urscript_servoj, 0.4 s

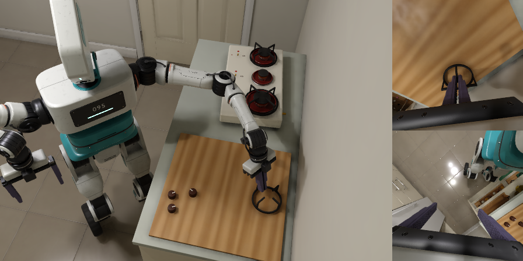R joints -6 130 30 117 -45 89 -141, 330 -291 283, 0 0 -100, 0 100 0, 128. L joints 83 54 -79 69 -103 78 -156, 615 445 76, 28 5 -96, -18 98 0, 6. Torso joints 355. Base. Camera 1138 -163 1452, -52 30 -80, 50 87 0
servoj([-0.1043, 2.2745, 0.5308, 2.0337, -0.7852, 1.5463, -2.4550]) # right
rq_move(0) # right
servoj([1.4495, 0.9503, -1.3832, 1.1967, -1.7892, 1.3595, -2.7164]) # left
rq_move(244) # left
set_torso([0.355])
set_base([0.000, 0.000, 0.0000])

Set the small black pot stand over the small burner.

servoj([-0.1028, 2.2738, 0.5306, 2.0348, -0.7852, 1.5466, -2.4544]) # right
servoj([1.5091, 1.0940, -1.3519, 1.3589, -1.7753, 1.4628, -2.6339]) # left
rq_move(255) # left
set_base([0.000, 0.000, 0.0001])
